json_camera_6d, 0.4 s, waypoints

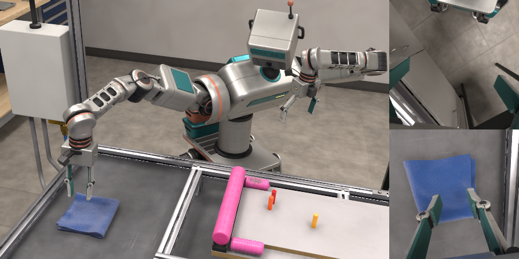R -368 202 1475, -11 89 45, -99 -16 7, 47. L 410 -50 1854, -10 80 59, 85 -24 47, 144. Camera 1831, 4 -86 -51
{"right": {"position": [-0.368, 0.202, 1.475], "rotation": [-0.131, 0.437, -0.890, -0.985, -0.156, 0.068], "gripper": 0.047}, "left": {"position": [0.410, -0.050, 1.854], "rotation": [-0.517, -0.550, 0.656, 0.850, -0.241, 0.469], "gripper": 0.144}}

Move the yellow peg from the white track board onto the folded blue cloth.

{"right": {"position": [-0.221, 0.172, 1.424], "rotation": [0.061, 0.341, -0.938, -0.998, 0.015, -0.059], "gripper": 0.044}, "left": {"position": [0.410, -0.050, 1.854], "rotation": [-0.517, -0.550, 0.656, 0.850, -0.240, 0.469], "gripper": 0.144}}
